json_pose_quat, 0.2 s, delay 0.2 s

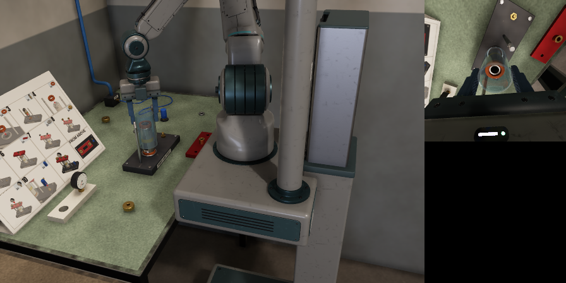R 393 -88 144, 0 1 -100, -86 -51 -1, 58. Base. Camera -163 836 671, 30 -81 -50, -95 -32 -5
{"arm": {"position": [0.393, -0.088, 0.144], "rotation": [0.007, -0.868, 0.497, 0.002], "gripper": 0.058}, "base": [0.000, 0.000, 0.000]}

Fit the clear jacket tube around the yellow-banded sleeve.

{"arm": {"position": [0.393, -0.087, 0.116], "rotation": [0.007, -0.868, 0.497, 0.001], "gripper": 0.052}}
